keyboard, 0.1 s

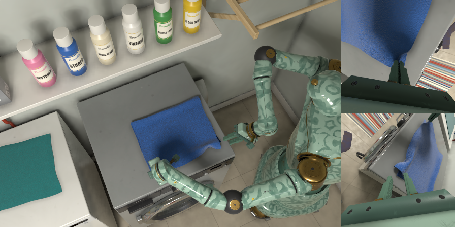R 235 1402 558, -67 74 -3, -74 -65 17, 30. L -95 1417 421, -19 94 28, 42 33 -84, 3. Camera 2305, -2 90 45, 100 2 0

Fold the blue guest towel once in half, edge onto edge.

R> a2 f4 i1 q3 j2 L> x3
